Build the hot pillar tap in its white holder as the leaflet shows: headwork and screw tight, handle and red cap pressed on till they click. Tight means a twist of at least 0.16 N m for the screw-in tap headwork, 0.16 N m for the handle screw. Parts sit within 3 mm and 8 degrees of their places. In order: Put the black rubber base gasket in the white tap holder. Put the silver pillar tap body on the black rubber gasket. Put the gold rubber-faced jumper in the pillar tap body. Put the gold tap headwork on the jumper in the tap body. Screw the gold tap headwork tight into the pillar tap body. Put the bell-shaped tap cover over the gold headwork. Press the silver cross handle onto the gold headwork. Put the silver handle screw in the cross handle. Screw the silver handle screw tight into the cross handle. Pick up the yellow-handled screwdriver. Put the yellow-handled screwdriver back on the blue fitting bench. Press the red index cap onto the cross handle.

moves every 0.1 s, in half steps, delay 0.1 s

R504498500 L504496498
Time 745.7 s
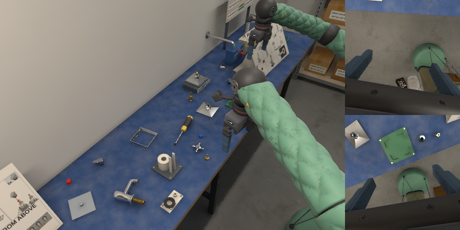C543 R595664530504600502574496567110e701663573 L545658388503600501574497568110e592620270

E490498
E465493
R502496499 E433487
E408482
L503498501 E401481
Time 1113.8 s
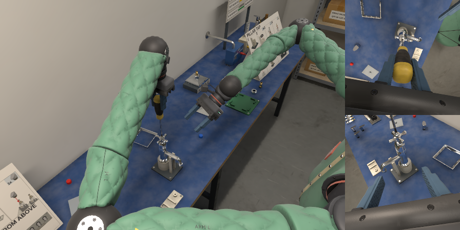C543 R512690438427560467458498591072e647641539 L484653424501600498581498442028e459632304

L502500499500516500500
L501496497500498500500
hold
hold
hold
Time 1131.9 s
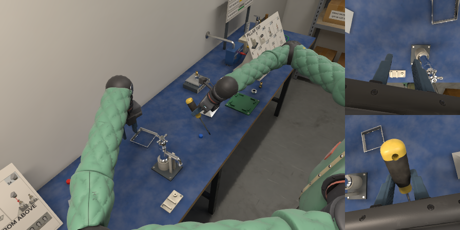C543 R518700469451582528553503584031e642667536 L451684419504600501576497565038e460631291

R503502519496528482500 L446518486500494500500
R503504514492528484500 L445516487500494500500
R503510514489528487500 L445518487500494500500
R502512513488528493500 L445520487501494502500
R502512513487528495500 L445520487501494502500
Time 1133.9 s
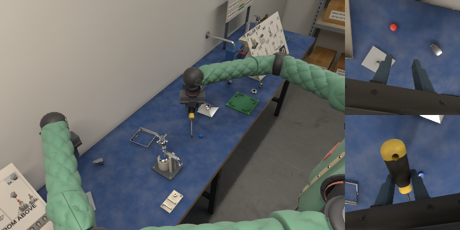C543 R515715482503600501600497494031e630680531 L392712407503600501562497578038e459643296

R487536500484530504500 L462546494
R486536498485528505500 L467544496501498502500e497528548
R487538497485528505500 L476546496e498528546
R486548498485526505500 L482548500e500532545
R484554499485522505500 L489550501e500538545
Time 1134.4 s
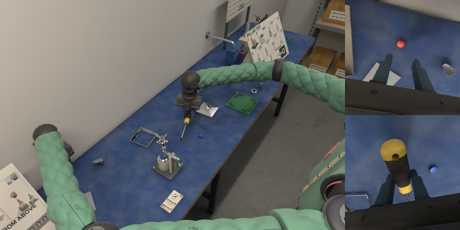C543 R511725481499599487595497469031e632688529 L382724406504600502561496579038e458649302

R487550500488518504500 L493540499e500530540
R494536501493510504500 L497524499
R500518500 L501510497
hold
hold
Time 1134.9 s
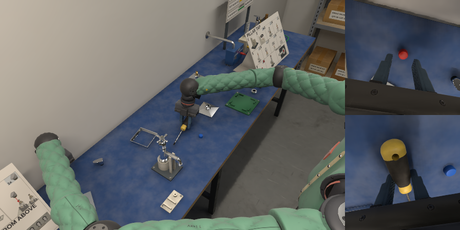C543 R508737482494597478590496457031e634695527 L380734406503600502561497579038e458653304

hold
hold
hold
R503496501 L504496503
R504496503 L506496504
L506494504
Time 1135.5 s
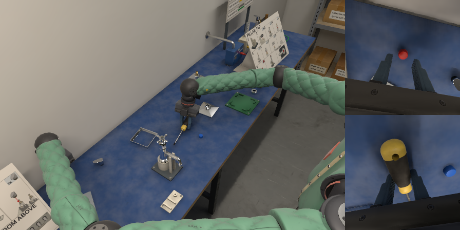C543 R508737482494597479590496457031e635695527 L380734406503600502561497579038e458653304

hold
hold
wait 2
R503500501
R503504501
R503506501
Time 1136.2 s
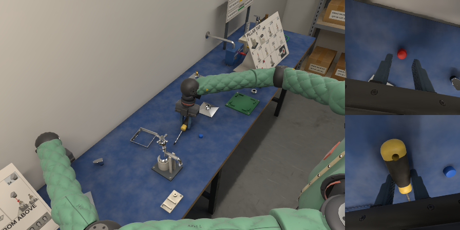C543 R508737482494597479590497457031e635695527 L380734406503600502561497579038e458653305

R503504501
R503504501
hold
R505500502
R505500502
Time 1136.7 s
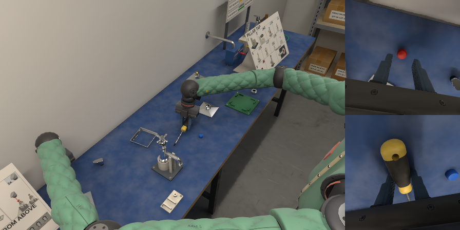C543 R508739482494597479590496457031e635696527 L380734406503600502561497579038e458653305

R505500502
R503500501
R503502501
R503498501
hold
hold
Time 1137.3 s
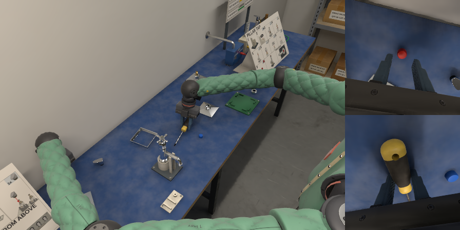C543 R509739482493597478590497457031e636696527 L380734406503600502561497579038e458653305

R502498499
hold
hold
R502498499500500500523
hold
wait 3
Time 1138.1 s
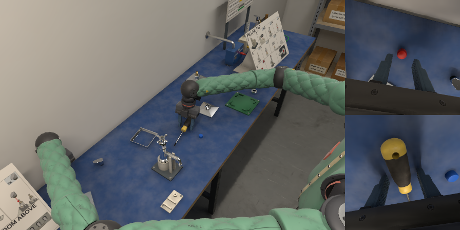C543 R509739482494597478590496457054e635696527 L380734406503600502561497579038e458653305

hold
R504482503 L504498500500500500496
R505464506 L502500499
R507450510 L502502499
R511444513 L502504499
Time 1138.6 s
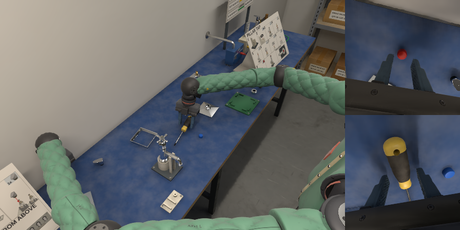C543 R509735483494597479590497457054e635695527 L380735406503600502561497579034e458654305

R516440514502500499500 L502506499
R521442514504498498500 L500506500498500501500
R532448511505492497500 L501506502
R543454510510488497500 L503506501
R547458510512486496500 L502504499
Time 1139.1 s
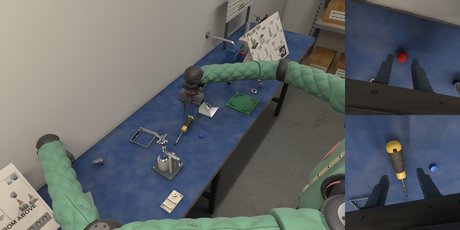C543 R513722486495598481591497459054e638688530 L380737407503600501561497579034e458655306

R551458508511486495500 L501502497
R552458506511486495500 L502504499
R549460505512488496500 L502504499
R546460506511486495500 L502504499
R546460511511486495500 L504504498
